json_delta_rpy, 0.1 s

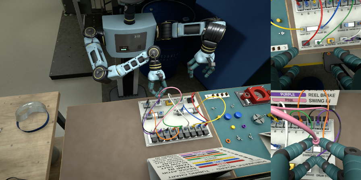R 489 92 1081, 63 4 -78, 5 -100 -2, 5, tips 19 -10 131, 19 11 130, -19 5 129, -19 -5 129. L 451 299 1176, 15 -2 -99, -13 -99 1, 60, tips 19 38 131, 19 -38 131, -19 -38 131, -19 38 131. Base. Camera 928 -121 1786, -56 11 -82, 16 99 3

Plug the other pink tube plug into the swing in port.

{"right": {"position": {"x": 2.2, "y": 3.7, "z": -14.4}, "grip": 0.00}, "left": {"position": {"x": -0.3, "y": 1.2, "z": -0.1}, "rotation": {"roll": -0.4, "pitch": 0.2, "yaw": 0.0}, "grip": 0.54}}
